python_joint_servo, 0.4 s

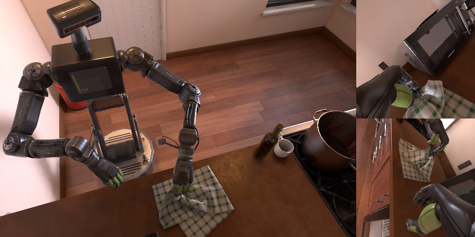R joints 69 23 -64 96 58 -74 10, 527 1 1017, 10 -8 -99, 59 81 0, 42, tips 15 19 124, 21 76 125, 4 77 125, -12 78 122, -27 80 109. L joints 61 46 -50 81 68 -42 0, 672 246 1057, 39 -18 -90, -82 38 -43, 0, tips 15 -36 125, 22 -51 126, 3 -52 126, -12 -47 122, -27 -90 109. Torso joints 467. Camera 929 140 1946, -55 20 -81, 30 95 3
right.servo_j([1.209, 0.398, -1.122, 1.683, 1.011, -1.284, 0.171])
right.gripper.move(0.042)
right.move_thumb(0.015, 0.019, 0.124)
right.move_index(0.021, 0.076, 0.125)
right.move_middle(0.004, 0.077, 0.125)
right.move_ring(-0.012, 0.078, 0.122)
right.move_little(-0.027, 0.080, 0.109)
left.servo_j([1.071, 0.811, -0.871, 1.418, 1.181, -0.729, -0.005])
left.gripper.move(0.000)
left.move_thumb(0.015, -0.036, 0.125)
left.move_index(0.022, -0.051, 0.126)
left.move_middle(0.003, -0.052, 0.126)
left.move_ring(-0.012, -0.047, 0.122)
left.move_little(-0.027, -0.090, 0.109)
torso.move(0.467)

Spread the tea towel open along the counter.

right.servo_j([1.218, 0.115, -1.214, 1.347, 0.873, -1.169, 0.174])
right.gripper.move(0.047)
right.move_thumb(0.015, 0.016, 0.124)
right.move_index(0.021, 0.078, 0.125)
right.move_little(-0.027, 0.080, 0.110)
left.servo_j([1.067, 0.812, -0.871, 1.419, 1.180, -0.724, -0.004])
left.move_thumb(0.016, -0.052, 0.120)
left.move_index(0.020, -0.042, 0.122)
left.move_middle(0.004, -0.047, 0.124)
left.move_ring(-0.012, -0.048, 0.122)
left.move_little(-0.028, -0.090, 0.109)
torso.move(0.469)
